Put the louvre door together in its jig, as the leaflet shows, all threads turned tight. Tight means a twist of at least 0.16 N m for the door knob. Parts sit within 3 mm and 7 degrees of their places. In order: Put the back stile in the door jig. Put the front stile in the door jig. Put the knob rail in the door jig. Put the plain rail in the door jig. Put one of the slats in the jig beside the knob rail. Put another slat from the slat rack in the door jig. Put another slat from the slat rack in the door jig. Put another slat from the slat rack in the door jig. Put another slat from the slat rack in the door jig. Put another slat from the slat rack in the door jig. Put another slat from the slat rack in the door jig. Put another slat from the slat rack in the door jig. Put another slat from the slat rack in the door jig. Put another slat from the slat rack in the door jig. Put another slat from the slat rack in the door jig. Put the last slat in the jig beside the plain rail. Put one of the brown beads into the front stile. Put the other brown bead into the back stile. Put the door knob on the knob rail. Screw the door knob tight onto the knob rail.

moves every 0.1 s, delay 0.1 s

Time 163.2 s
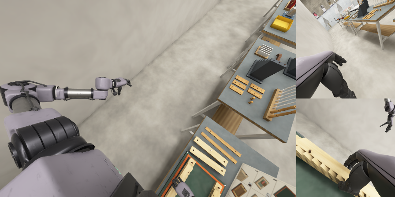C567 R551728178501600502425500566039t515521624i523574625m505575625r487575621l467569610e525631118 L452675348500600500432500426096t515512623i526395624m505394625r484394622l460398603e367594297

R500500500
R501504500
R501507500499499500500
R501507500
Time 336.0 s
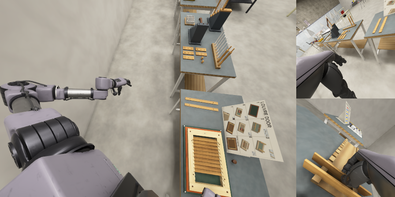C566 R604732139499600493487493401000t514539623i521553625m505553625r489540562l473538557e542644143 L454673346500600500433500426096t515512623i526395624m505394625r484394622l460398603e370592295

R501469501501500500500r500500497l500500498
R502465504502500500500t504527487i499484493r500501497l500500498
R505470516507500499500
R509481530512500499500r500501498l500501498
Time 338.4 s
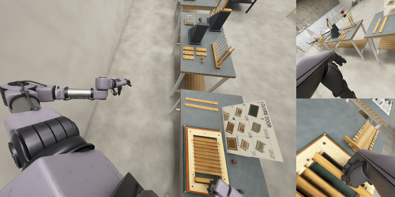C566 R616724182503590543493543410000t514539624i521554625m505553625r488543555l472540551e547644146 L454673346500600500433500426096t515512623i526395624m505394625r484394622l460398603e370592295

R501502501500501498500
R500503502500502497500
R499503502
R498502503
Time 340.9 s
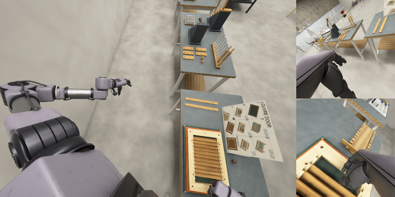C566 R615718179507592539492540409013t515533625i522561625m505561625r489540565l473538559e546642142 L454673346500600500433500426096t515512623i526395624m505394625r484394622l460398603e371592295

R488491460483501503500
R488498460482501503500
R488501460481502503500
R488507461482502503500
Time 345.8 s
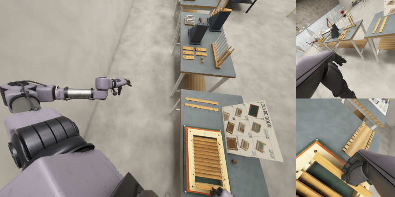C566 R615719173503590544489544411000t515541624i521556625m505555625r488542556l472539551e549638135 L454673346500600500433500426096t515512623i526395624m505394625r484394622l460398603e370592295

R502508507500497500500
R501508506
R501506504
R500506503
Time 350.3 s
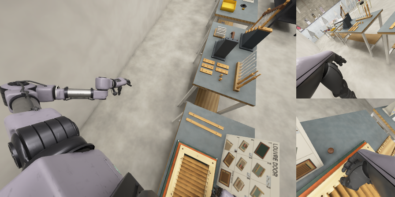C567 R619718177504590543494543410013t514533624i522561625m505561625r489540566l473537559e554640134 L452676343500600500436500424096t515512623i526395624m505394625r484394622l460398603e370595289

B541464565
B535468557
B528474546
B521481534
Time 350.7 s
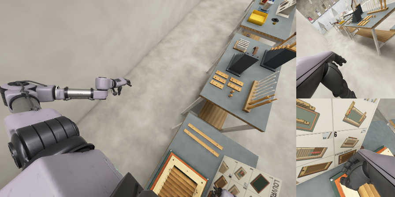C566 R617715176505590543492543410013t514533624i522561625m505561625r489540566l473537559e551637134 L454674346500600500434500425096t515512623i526395624m505394625r484394622l460398603e371592293

B512488520
B505495508
hold
hold
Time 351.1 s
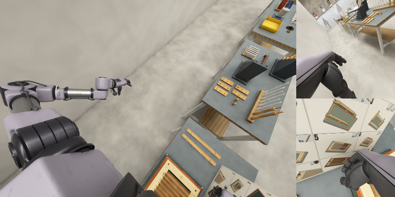C567 R615717171506590543490543410013t514533624i522561625m505561625r489540566l473537559e548639131 L456676345500600500432500427096t515512623i526395624m505394625r484394622l460398603e371594294

hold
hold
hold
R500500501500499500500t501499500i500501500m500501500
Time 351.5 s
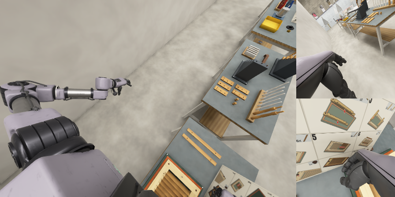C567 R615718171506590543490543410013t514533624i522561625m505561625r489540566l473537559e548639130 L455675345500600500432500427096t515512623i526395624m505394625r484394622l460398603e371594294

R501500505499495500500t501495500i500505500m500505500
R502500510498491499500t500492500i501508500m500508500
R503500515498487499500t500490500i501510500m500510500
R503500518497484499500t500490500i501509500m500509500
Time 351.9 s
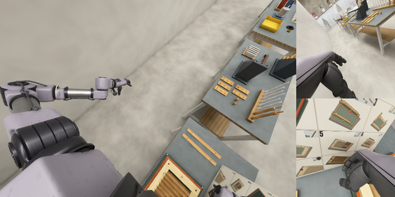C567 R615718174503591542499542409024t515527624i522567625m505567625r489540566l473537559e547641133 L455675345500600500432500427096t515512623i526395624m505394625r484394622l460398603e371594294

R503501519496483499500m500506500
R503501520496482499500
R503500520497482498500i500501500
R503500520497481498500
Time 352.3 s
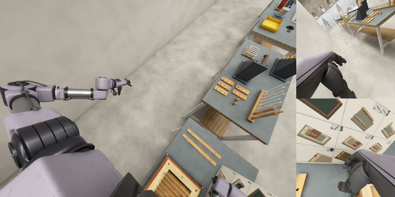C567 R616718182493593536524537410040t515519624i523574625m505574625r489540566l473537559e545646142 L455675345500600500432500427096t515512623i526395624m505394625r484394622l460398603e371594294

R503501521497481498500
R504500521497482498500
R503500519497482498500
R503501520497482498500
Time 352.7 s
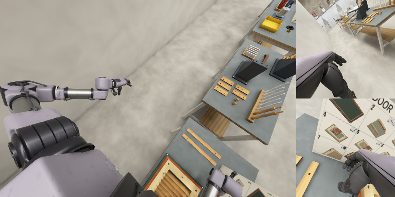C567 R617718190486595529549532419040t515519624i523574625m505574625r489540566l473537559e543649151 L455675345500600500432500427096t515512623i526395624m505394625r484394622l460398603e371594294

R502501521497482498500
R503500521497482498500
R503500520497482498500
R503500520498482497500
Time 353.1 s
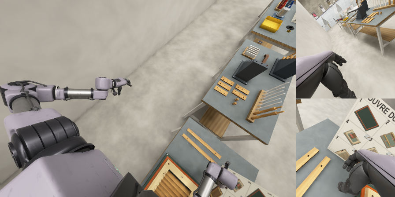C567 R619718199482596520570527434040t515519624i523574625m505574625r489540566l473537559e542652160 L455675345500600500432500427096t515512623i526395624m505394625r484394622l460398603e371594294

R502501520498482497500
R502501520498482497500
R502500520499482497500
R502500520499482497500
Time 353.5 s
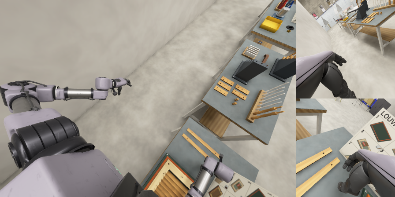C567 R620718208481598512587522455040t515519624i523574625m505574625r489540566l473537559e540653166 L455675345500600500432500427096t515512623i526395624m505394625r484394622l460398603e371594294

R502500520499481496500
R502500520499481496500
R502501519500482496500
R502501520500482496500
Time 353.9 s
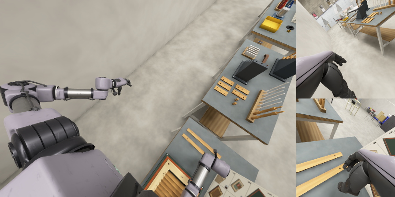C567 R621719216484599505597517482040t515519624i523574625m505574625r489540566l473537559e538653170 L455675345500600500432500427096t515512623i526395624m505394625r484394622l460398603e371594294

R502501520500482497500
R502500520500482497500
R503500519501482496500
R501501519501482496500
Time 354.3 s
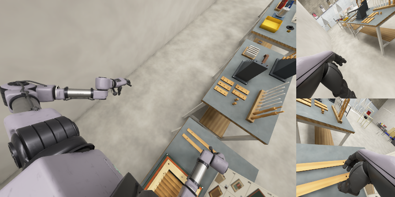C567 R622719225488599501599511509040t515519624i523574625m505574625r489540566l473537559e538654174 L456675345500600500432500427096t515512623i526395624m505394625r484394622l460398603e371594294

R501500520501481497500
R502500520501481497500
R503500519501482496500
R502501518501482497500
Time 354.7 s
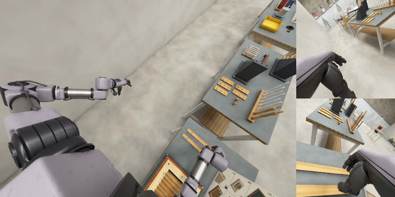C567 R623719233494600499593506536040t515519624i523574625m505574625r489540566l473537559e539653177 L456675345500600500432500427096t515512623i526395624m505394625r484394622l460398603e371594294

R502501520502482497500
R503503519502482497500
R501511518501482497500
R502518517502483497500
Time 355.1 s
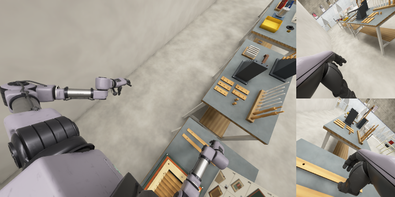C567 R624721241499600500580501560040t515519624i523574625m505574625r489540566l473537559e541653180 L455675345500600500432500427096t515512623i526395624m505394625r484394622l460398603e371594294

R501524512501489498500
R501524504501495499500
R499514501
R500505499
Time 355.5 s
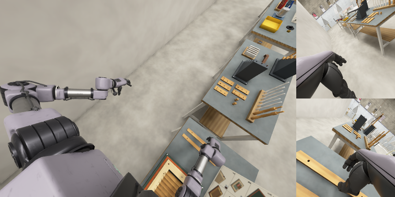C567 R625730245501600501570499571040t515519624i523574625m505574625r489540566l473537559e546651186 L455675345500600500432500427096t515512623i526395624m505394625r484394622l460398603e371594294

hold
R500500500
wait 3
R499500500
hold
hold
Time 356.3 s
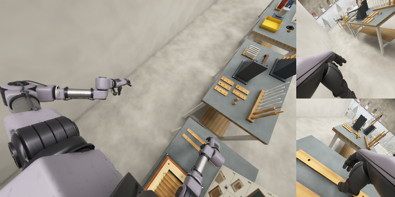C567 R624730245501600501571498571040t515519624i523574625m505574625r489540566l473537559e546651186 L455675345500600500432500427096t515512623i526395624m505394625r484394622l460398603e371594294

hold
R500508500
R500516500
R501520500
